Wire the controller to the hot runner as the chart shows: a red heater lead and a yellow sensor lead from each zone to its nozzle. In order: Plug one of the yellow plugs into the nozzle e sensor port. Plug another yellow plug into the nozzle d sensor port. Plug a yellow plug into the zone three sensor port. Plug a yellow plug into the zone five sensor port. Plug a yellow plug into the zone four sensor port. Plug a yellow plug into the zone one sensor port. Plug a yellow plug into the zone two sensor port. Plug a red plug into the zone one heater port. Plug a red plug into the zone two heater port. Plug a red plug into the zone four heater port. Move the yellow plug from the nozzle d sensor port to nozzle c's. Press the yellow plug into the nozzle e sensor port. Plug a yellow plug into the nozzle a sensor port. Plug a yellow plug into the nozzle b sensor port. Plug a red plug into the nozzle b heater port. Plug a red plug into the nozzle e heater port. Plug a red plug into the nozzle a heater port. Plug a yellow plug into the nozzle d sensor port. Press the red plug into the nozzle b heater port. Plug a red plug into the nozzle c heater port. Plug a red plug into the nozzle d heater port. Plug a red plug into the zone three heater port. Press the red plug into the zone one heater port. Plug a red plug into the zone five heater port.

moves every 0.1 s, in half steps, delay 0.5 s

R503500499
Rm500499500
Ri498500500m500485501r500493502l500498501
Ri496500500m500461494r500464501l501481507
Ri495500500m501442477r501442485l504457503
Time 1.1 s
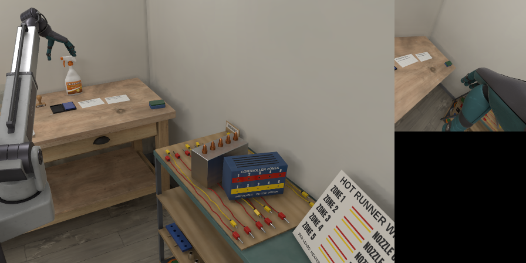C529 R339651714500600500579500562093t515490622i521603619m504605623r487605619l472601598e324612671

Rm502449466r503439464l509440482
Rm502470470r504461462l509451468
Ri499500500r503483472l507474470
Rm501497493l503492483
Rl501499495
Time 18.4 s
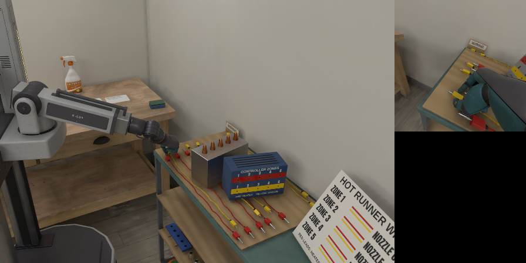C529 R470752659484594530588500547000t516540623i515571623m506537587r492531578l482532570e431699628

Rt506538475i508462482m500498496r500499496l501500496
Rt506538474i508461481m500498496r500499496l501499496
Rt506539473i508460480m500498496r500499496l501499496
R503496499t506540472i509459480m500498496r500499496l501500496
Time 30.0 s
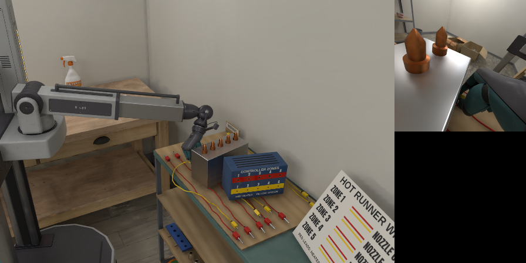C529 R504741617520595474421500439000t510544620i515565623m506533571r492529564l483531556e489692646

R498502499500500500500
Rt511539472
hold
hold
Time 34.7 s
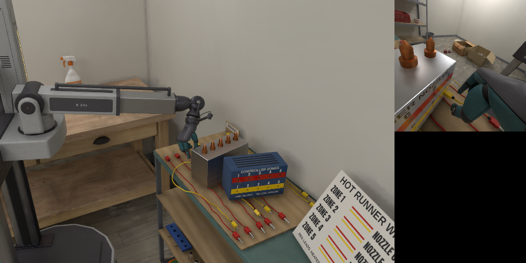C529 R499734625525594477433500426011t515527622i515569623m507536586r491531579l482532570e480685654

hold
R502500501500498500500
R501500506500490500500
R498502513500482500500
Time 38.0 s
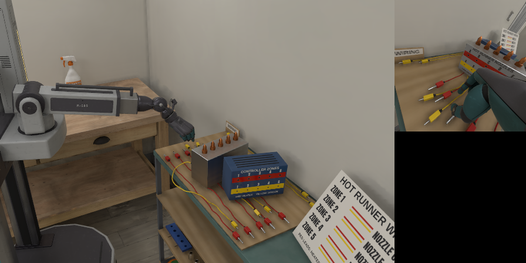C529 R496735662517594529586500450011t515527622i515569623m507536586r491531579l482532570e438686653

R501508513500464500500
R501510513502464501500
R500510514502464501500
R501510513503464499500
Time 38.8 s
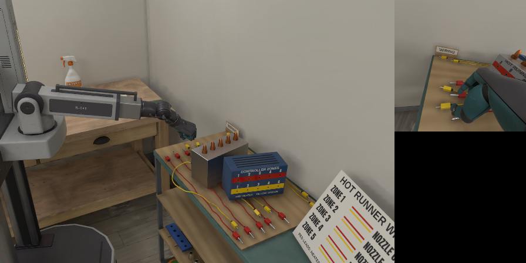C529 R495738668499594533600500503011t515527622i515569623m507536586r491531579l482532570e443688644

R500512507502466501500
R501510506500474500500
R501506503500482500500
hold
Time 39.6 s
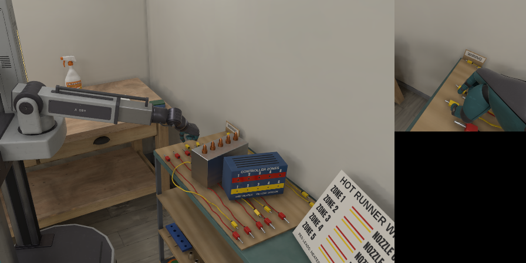C529 R494743673483594529586500550011t515527622i515569623m507536586r491531579l482532570e455692639

R501520498
R501524498
R503526499
R503524499
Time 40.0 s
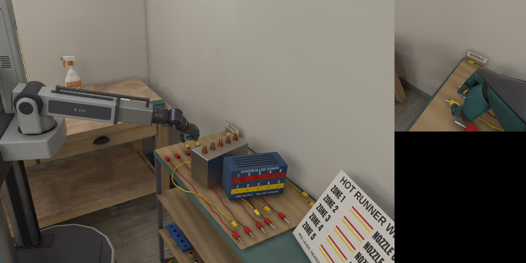C529 R494743673482594529585500552011t515527622i515569623m507536586r491531579l482532570e456693639

R501520498
R501512498
R501506498
hold
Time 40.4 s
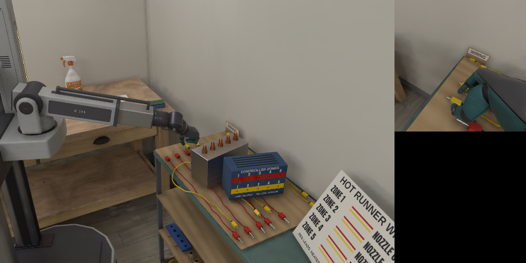C529 R494747673482594529585500552011t515527622i515569623m507536586r491531579l482532570e456696639

hold
hold
Rt500502500i500498500
Rt500505500i500495500
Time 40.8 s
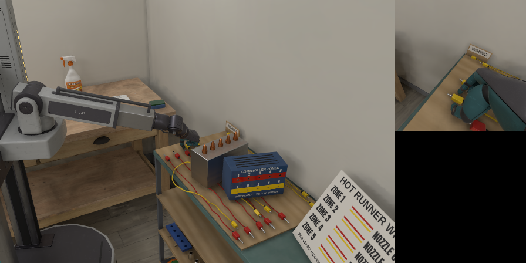C529 R494752673482594529585500552011t515527622i515569623m507536586r491531579l482532570e457700639

Rt500505500
Rt500505500i501495500
Rt500505500i501495500
Rt500505500i501495499
Rt499504500i500495499
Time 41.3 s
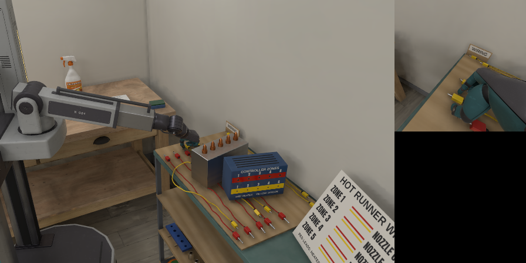C529 R494752673482594529585500552010t515527622i515569623m507536586r491531579l482532570e457700639

Rt500500499i500499500
Rt501515493i502485495m500499499r500500497l501500499
Rt504531484i506469487m500498496r500499496l501499496
Rt507541474i509459476r500499496l502499496
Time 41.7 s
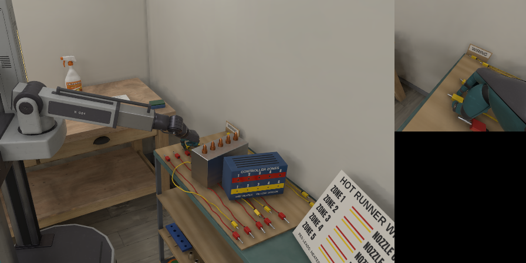C529 R494752673482594529585500552000t515534622i516561622m507536586r491531579l482532570e457700639

Rt507539474m500498496r500499496l502499496
Rt507540474i509459476m500498496r500499496l502500496
Rm500499496r500499496l501499496
Ri509459475m500499496r500499496l501499496
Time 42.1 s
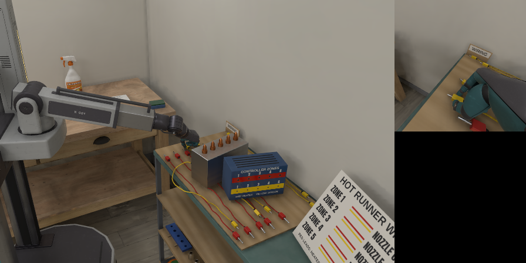C529 R494752673482594529585500552000t515536621i516559622m507536586r491531578l482532569e457700639

Ri509458475m500499496r500499496l500499496
R501498498t508538475m500499496r500499496
R505478496502506501500m500499496r500499496
R508458491502516501500m500499496r500500496l500501499
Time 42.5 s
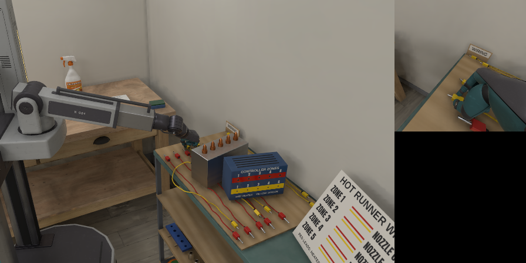C529 R494752673482594529585500552000t515538621i516559622m507533581r491530573l484531564e457700639

R510460485500526500500m500499496r500500496l500501499
R510474482500532500500
R510484482500534500500m500500497r500500496l501501499
R508488484500536500500
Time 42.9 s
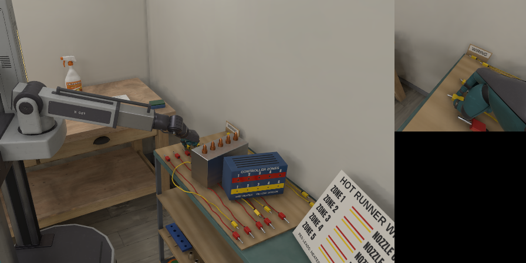C529 R494751673482594529586500552000t514538621i516559622m507533576r492529569l483530559e457700639

R508490484500536500500
R507490483500534500500
R506492485500534500500
R506492485500536500500
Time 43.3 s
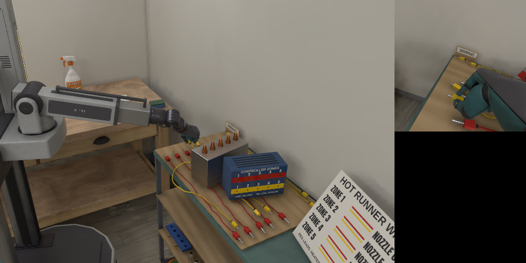C529 R496743670489594533594500533000t514538621i517559622m507532572r492528566l483531557e453693638

R506494485498536499500
R505494486497534501500
R505494486499536502500
R504496483500536500500
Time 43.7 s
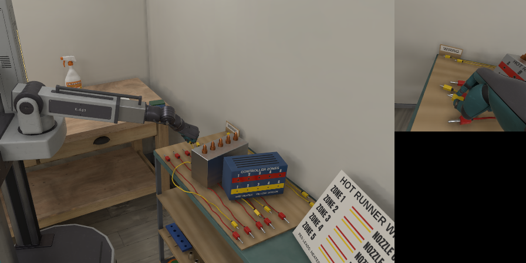C529 R497741667496594535599500510000t514538621i517559622m507532571r492529565l484531556e448691640

R503496485500536500500
R505498486500536500500
R505498486500536500500
R503498488500536500500
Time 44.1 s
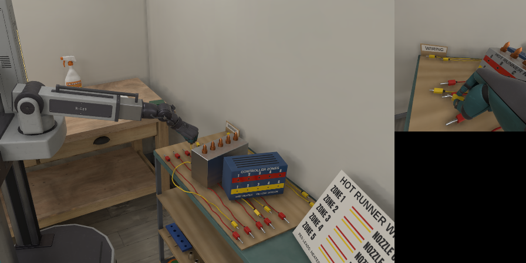C529 R499740664505594534599500483000t514538621i517559622m507532570r492529565l484531556e444690644

R505498486500536500500
R505500486499536502500
R505500486497534501500
R504500483498536499500
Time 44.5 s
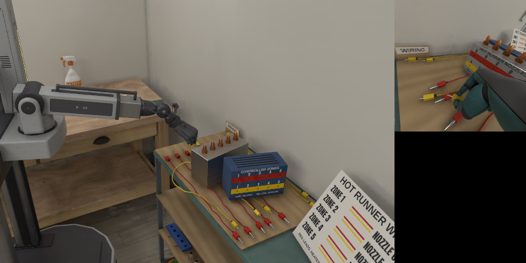C529 R500739660516594531589501454000t514538621i517559622m507532570r492529565l484531556e442689648

R506500485500536500500
R505500486500536500500
R505500486500536500500
R503502485499534502500
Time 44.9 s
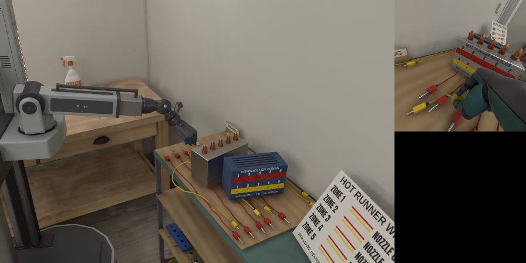C529 R500738658522594527575501434000t514538621i517559622m507532570r492529565l484531556e442688654

R503502485499534502500
R502502487500536500500
R501502488500536500500t509538476i509458475m500501499
R502500487499536502500
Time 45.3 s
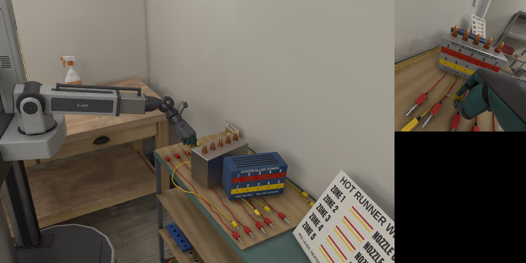C529 R501738654530594518552500414000t514538621i517559622m507532570r492529565l484531556e445688659

R502500487499536502500
R502502487500536500500
R502502487500534500500
R500502486499534502500
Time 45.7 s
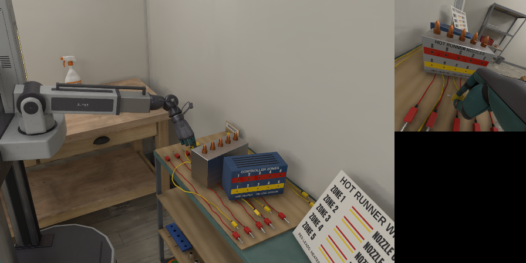C529 R502738650534594510527500404000t514538621i517559622m507532570r492529565l484531556e450689663

R501502484501536503500
R504502483502536501500
R504502483500536500500
R505502482499536502500
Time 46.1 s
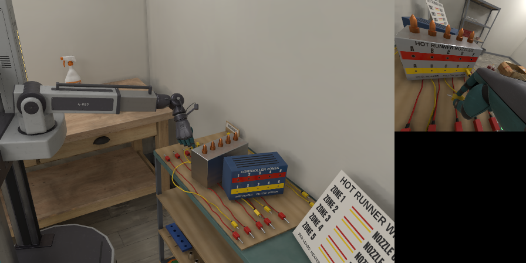C529 R502738647535594500500500400000t515538621i516559622m507533570r492529565l484531556e456689667

R506502480500534500500
R509502480500534500500
R510504478500536500500
R511504476499536502500
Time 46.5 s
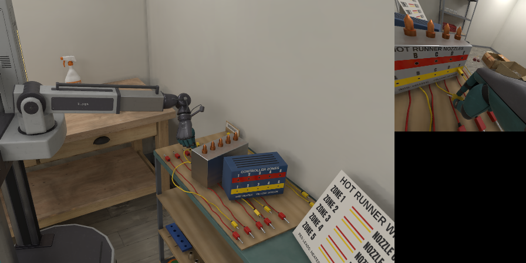C529 R502739644534594491473501404000t515538621i516559622m507533570r492529565l484531556e464689668

R516506470501534503500
R522506464502534501500
R524506465502528501500
R520506470502520501500
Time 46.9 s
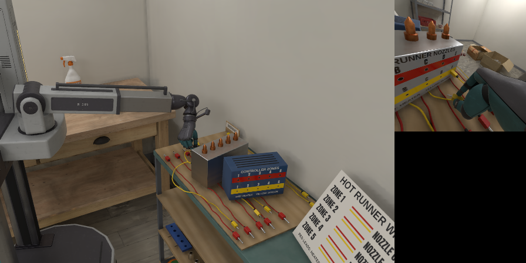C529 R503739639530594482448501414000t515538621i516559622m507533570r492529565l484531556e474690667

R512504482502510501500
R506500492
hold
R500500500
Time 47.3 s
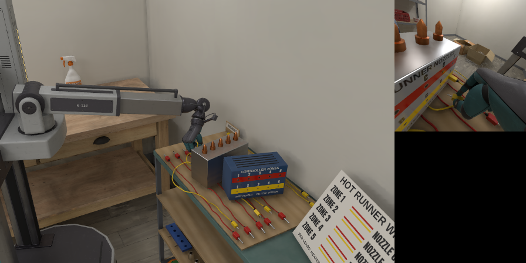C529 R506741633524594476428500431000t515538621i516559622m507533570r492529565l484531556e486691662

hold
hold
R501500496500502500500
R500500493498504499500
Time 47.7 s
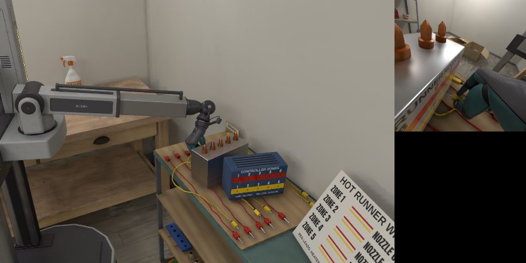C529 R508741629522594475423501436000t515538621i516559622m507533570r492529565l484531556e492692658

R501502491498506499500
R502502489498506499500
R502502489
R503500492500502500500
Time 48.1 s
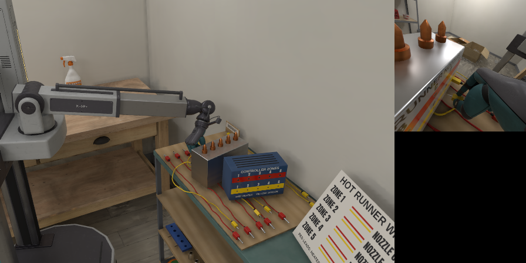C529 R508741629522594475423501436000t515538621i516559622m507533570r492529565l484531556e492692658

R502500494
R503500495
R503500495
R503500495
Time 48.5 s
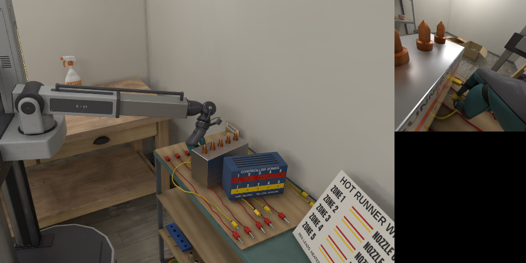C529 R508742628522594473421500439000t515538621i516559622m507533570r492529565l484531556e493692657

R503500495
R505500496
R505500496
hold
